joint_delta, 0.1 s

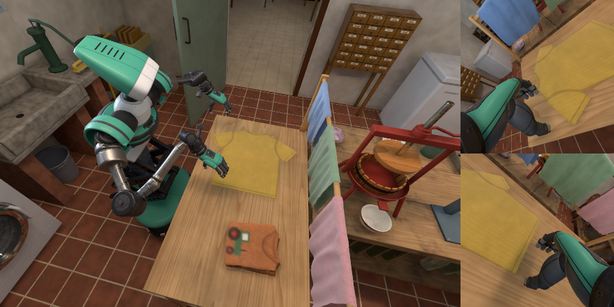R joints 78 50 -49 123 -127 97 -124, 523 -156 935, 0 0 -100, 100 0 0, 73, tips 15 3 124, 21 90 126, 4 92 125, -12 92 122, -28 96 107. L joints 71 59 -34 137 60 -108 63, 449 203 966, 0 0 -100, -99 -13 0, 73, tips 15 -3 124, 21 -90 126, 4 -92 125, -12 -93 122, -28 -96 107. Torso joints 155. Base. Camera 686 -711 1732, -11 64 -76, 97 22 5

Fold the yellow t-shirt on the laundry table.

R469507481508468470511479t500513500i500489500m500488500r500488500l500490503 L502501408521436524580479t500487500i500511500m500512500r500512500l500510503 T499 B500500500
